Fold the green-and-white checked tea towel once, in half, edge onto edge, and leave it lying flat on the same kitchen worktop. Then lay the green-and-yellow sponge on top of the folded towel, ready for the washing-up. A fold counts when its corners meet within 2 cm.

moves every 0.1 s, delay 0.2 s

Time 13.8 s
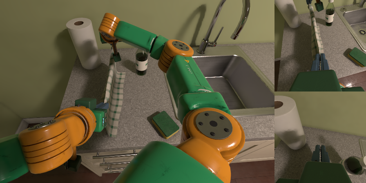C551 R471590391485567572598501520003e522556323 L471590311506571570600500492003e427539237

R480519496503496500500 L478519497498495501500
R480520496503495500500 L478520497498495500500
R480521496502495501500 L478520497498496500500
R480521496502496501500 L478521497498496501500
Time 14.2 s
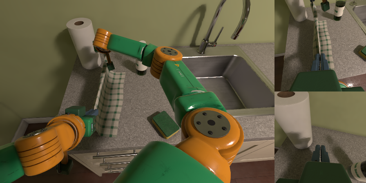C551 R462598390480564574597501525003e517560322 L462598310501573569600500498003e424544234

R480521497503496501500 L480522497498496501500
R482522497 L484523497499497500500
R491523498500500500500 L493523497499498500500
R501521500498504500500 L504521497
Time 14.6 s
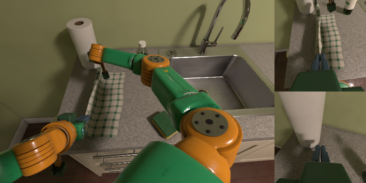C551 R453608390475562575595501531003e509565319 L452608310497574567600500504003e421549232

R515514500495508499500 L516514498
R526506499494510499500 L524508498
R531501499494510499500 L527503499
R528499499495509499500 L525501500
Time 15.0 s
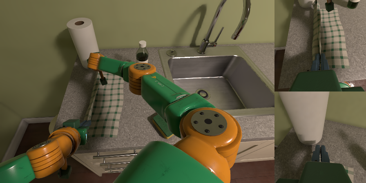C551 R453617390480564574597501526003e503567316 L454617310496575566600500506003e423555233

R517498498497505499500 L515500499500500500500
hold
L500499497
R501498498500501500500
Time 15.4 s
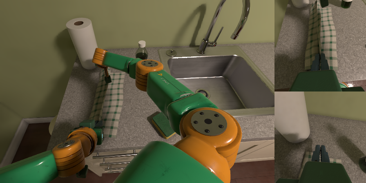C551 R463618390489570571599502514003e506566318 L462618310495575566600501506003e427557238

R502499498
R502499498
R502498498
R506495496499504500500 L500499496500502500500
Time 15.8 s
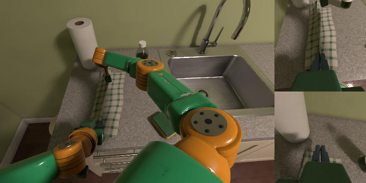C551 R463617390489570570599501513003e507566318 L463618310496575566600501506003e428557238

R511491493498507500500 L500498493500504500500
R512490492498508500500 L500497492500504500500
R512491492498508499500 L501498492500504500500
R510492493498507499500 L502499493500503500500
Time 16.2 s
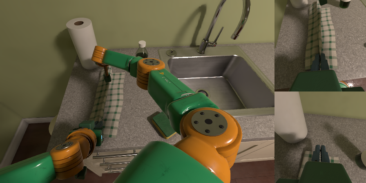C551 R465616389493571570600502508003e508565319 L463617309498575566600501503003e426557237

R506494495498505500500 L501500495500502500500
R503497497499503500500 L500500496
R502498498
hold
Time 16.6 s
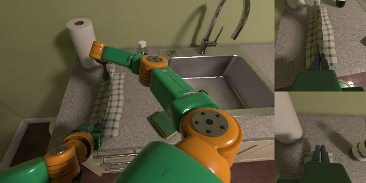C551 R469613387500574568600502498003e509564320 L463617307501575567600501498003e425556236

hold
hold
R500499496 L502500496
R500500495501500500532 L503500495500500500532
L503501496
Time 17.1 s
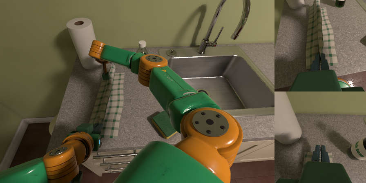C551 R469612387501574567600501497003e509563320 L463617307501575567600501498003e425556235

R502499497500500500540 L502500498500500500540
R502498498500500500538 L501499499500500500540
R503498498 L501498499500500500523
hold
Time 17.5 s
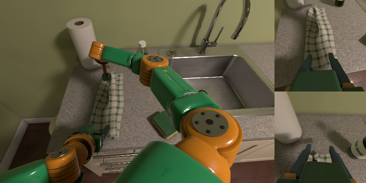C551 R469612386501574568600501497061e510564320 L464617306501575567600501498057e425557236

hold
hold
hold
R500509493500498500476
R500520488500495500470
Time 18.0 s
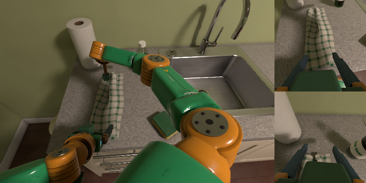C551 R470612386501573568600501497070e510564320 L464617306501575566600501498070e425556236

R500527488499495500500
R500529489499495500500
R499525492
R499518495
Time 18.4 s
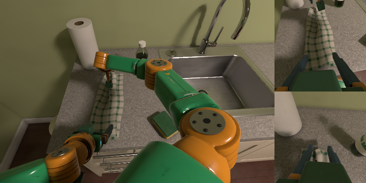C551 R469622383497574567600501503040e513567320 L464616306501575566600501498070e425556236

R499509497
R498501498500500500489
R497499498
R497499498500500500487
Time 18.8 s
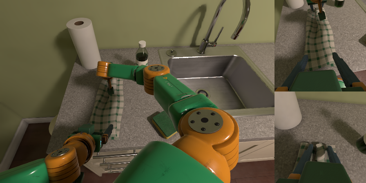C551 R469628381496574567600501505038e512571318 L464617306501575566600501498070e425556236

R497498498
R497498498500500500492
R498499498
R499499498500500500495
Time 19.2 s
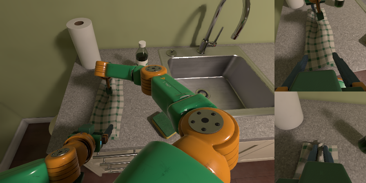C551 R467628381496574567600501505008e510571318 L464617306501575566600501498070e425556236

R499499497
hold
R500499498
R500498498
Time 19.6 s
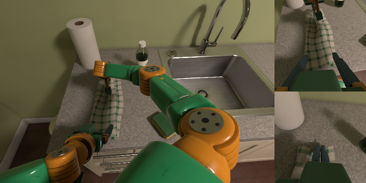C551 R466628381496574567600501505002e509570317 L464617306501575566600501498070e425556236

hold
hold
hold
R499490497
R497480496501499501500
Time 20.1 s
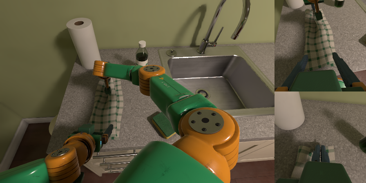C551 R466628381496574567600501505002e509570317 L464617306501575566600501498070e425556236

R495477495
R493478494
R490480494
R489484494
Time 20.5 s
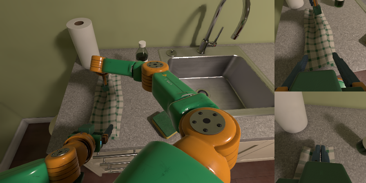C551 R464620380495574567600502506002e511568319 L464616306501575566600501498070e425556236

R492496497
R498507500
R508509503
R516506505
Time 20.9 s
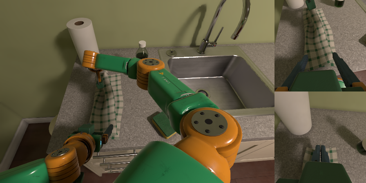C551 R461616379495574567600501506002e508566319 L464617306501575566600501498070e425556236

R518507504
R515508503
R509505501
hold
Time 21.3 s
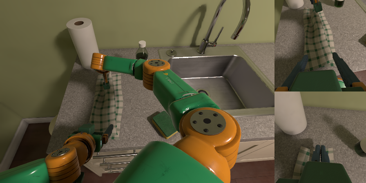C551 R466620382495574567600502506002e511567319 L464616306501575566600501498070e425556236

hold
hold
hold
R501499498
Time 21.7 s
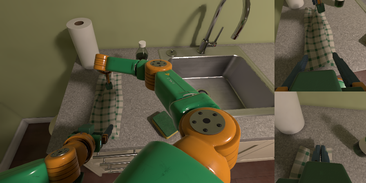C551 R468621382495574567600501506002e513568320 L464617306501575566600501498070e425556236

R502499498
R506500496
R511502495
R513504495500501499500
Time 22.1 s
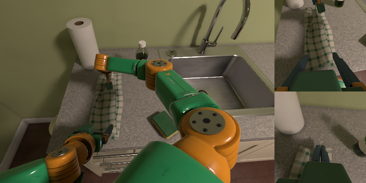C551 R468621382495574567600502506002e513568320 L464617306501575566600501498070e425556236

R512504495
R509503495
R507503496500500500500
R504502497
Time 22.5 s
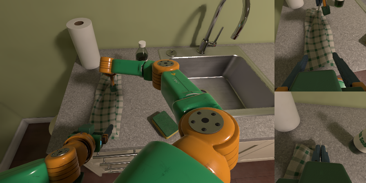C551 R473623381496574568600501505002e518568320 L464616306501575566600501498070e425556236

hold
hold
hold
L510508500500500500460
L519517501500500500460
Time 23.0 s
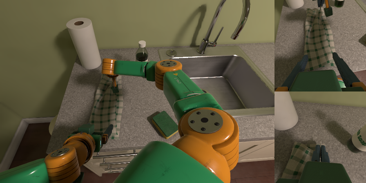C551 R474624380496574568600501505002e520568320 L464617306501575566600501498070e425556236

L522522501500500500460
L521524501500500500467
L514521500
L507516499
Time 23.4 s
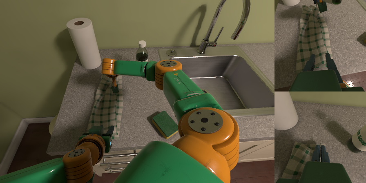C551 R474624380496574567600501505002e520568320 L471623307501575566600501498021e430562240

L503509498
hold
hold
L500499498500501500497
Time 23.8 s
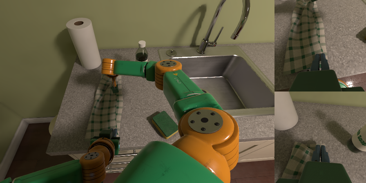C551 R474624380496574568600501505002e520568320 L474630308501575566600501498004e434567241

hold
L500500499501500500506
hold
hold
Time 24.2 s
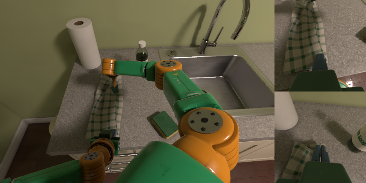C551 R474624380496574568600501505002e520568320 L475630308501575566600501497000e434567241

hold
hold
R499495500 L500501498
R498491502 L500502498
R498491503 L500502498
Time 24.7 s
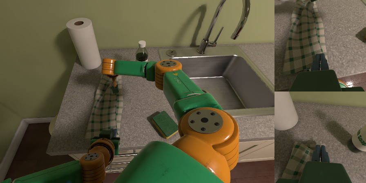C551 R474624380496574568600501505002e520568320 L475630308501574567600501498002e434568241

R499494503 L500502498
R499497502
hold
hold
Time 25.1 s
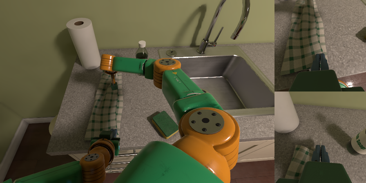C551 R473621382496574567600501505002e519567321 L475631308501574567600501498002e434568241

hold
hold
R502500501
R504501505
R505502506500499501500
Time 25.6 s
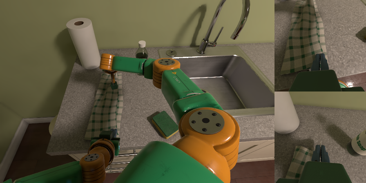C551 R473621382496574568600501505002e518567321 L475630308501574567600501498002e434568241

R505503505
R503502503500500500500
hold
L500502498499500500500
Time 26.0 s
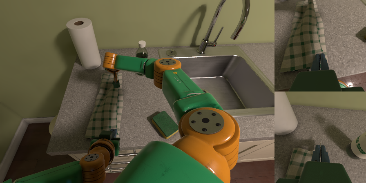C551 R475622385494574567600502506002e519567321 L475630308501574567600501498002e434568241

hold
R501500499
hold
hold
hold
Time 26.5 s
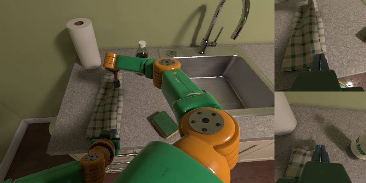C551 R475622386495574567600502506002e519567321 L475630308501574567600501498002e434568241

R500505498
R500510496500501501500
R499512494500501502500
R499510492500500502500
R499508491500499502500
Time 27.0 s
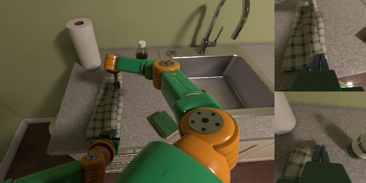C551 R475625385495574567600502505002e518568320 L475630308501574567600501498002e434568241

R499506492500500502500
R499505494
R499504495
hold
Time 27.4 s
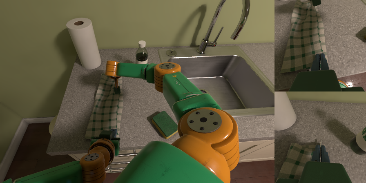C551 R475629382493574567600505505002e520570320 L475630308501574567600501498002e434568241

hold
hold
hold
hold
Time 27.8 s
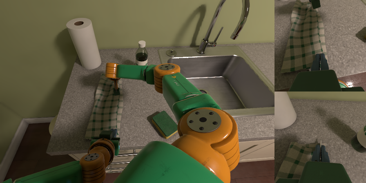C551 R474630382493573567600505505002e519571320 L474631308501574567600501498002e434568241

L500502497
L500502496
L500502495
L501502494
L500503493
L500503493
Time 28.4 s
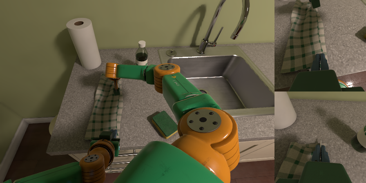C551 R474630382493574567600505505002e519571320 L475630307501574567600501498002e433568241

L500503493
L500503494
hold
hold
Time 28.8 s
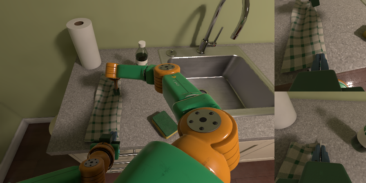C551 R474630382493574567600505505002e519571320 L475631305501574567600501498002e433569240

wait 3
R499502499
R498502499500500500514
R496502498500500500508
R496501499500500500509
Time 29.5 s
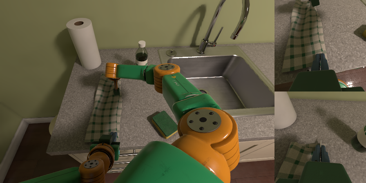C551 R474630382493574567600505505002e519571320 L475631305501574567600501498002e432569240

R498500499
R498500499
hold
hold
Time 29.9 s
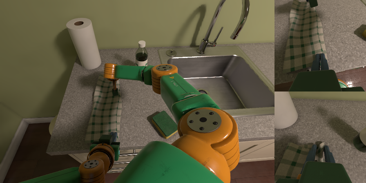C551 R473630382493574567600506505021e518571320 L475631305501574567600501498002e432569240

hold
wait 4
R499499499500500498500
R498499498500500496494
R497499498
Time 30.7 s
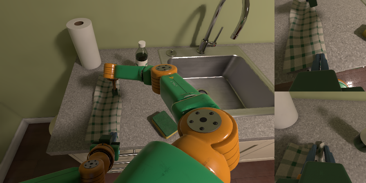C551 R472630382493574567600505505022e517571320 L475631305501574567600501498002e432569240

R497499499500500499500
hold
hold
hold
